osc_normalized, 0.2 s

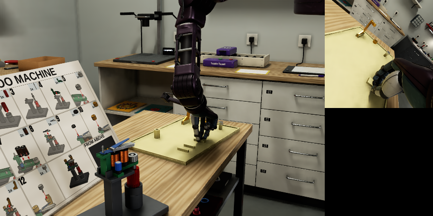R 253 -337 24, 0 0 -100, -67 -74 0, 11, tips 12 27 104, 20 50 106, 6 51 105, -9 34 55, -18 33 50. Base. Camera 435 683 402, -6 -96 -27, -100 7 0

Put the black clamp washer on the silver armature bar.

[0.001, 0.000, 0.010, 0.000, 0.000, 0.000, 1.00, 0.000, 0.000, 0.000, 0.000, 0.000, 0.000, 0.000, 0.000, 0.000, 0.000, 0.000, 0.000, 0.000, 0.000, 0.000, 0.000, 0.000, 0.000]
